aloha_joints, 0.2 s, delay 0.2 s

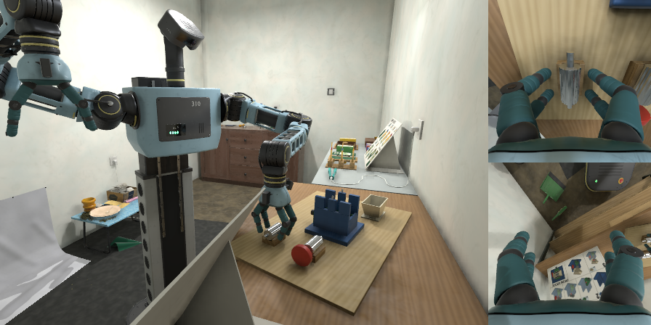R joints 25 109 6 115 -60 109 117, 330 -383 356, 0 0 -100, 0 100 0, 112, tips 19 -66 131, 19 66 131, -19 66 131, -19 -66 131. L joints 75 28 -89 91 -104 85 77, 484 83 43, 0 0 -100, 98 22 0, 51, tips 18 33 131, 19 -34 132, -19 -34 131, -19 33 131. Torso joints 679. Base. Camera 1002 -423 416, -77 59 -24, 61 79 0
[1.308, 0.480, -1.546, 1.588, -1.819, 1.478, 1.340, 0.46, 0.018, 0.033, 0.131, 0.019, -0.034, 0.132, -0.019, -0.034, 0.131, -0.019, 0.033, 0.131, 0.431, 1.897, 0.103, 2.003, -1.042, 1.907, 2.039, 1.00, 0.019, -0.066, 0.131, 0.019, 0.066, 0.131, -0.019, 0.066, 0.131, -0.019, -0.066, 0.131, 0.679, 0.000, 0.000, 0.000]

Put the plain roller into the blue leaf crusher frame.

[1.306, 0.484, -1.547, 1.590, -1.821, 1.475, 1.338, 0.35, 0.018, 0.026, 0.131, 0.019, -0.027, 0.132, -0.019, -0.027, 0.131, -0.019, 0.027, 0.131, 0.431, 1.897, 0.103, 2.003, -1.042, 1.907, 2.039, 1.00, 0.019, -0.066, 0.131, 0.019, 0.066, 0.131, -0.019, 0.066, 0.131, -0.019, -0.066, 0.131, 0.679, 0.000, 0.000, 0.000]
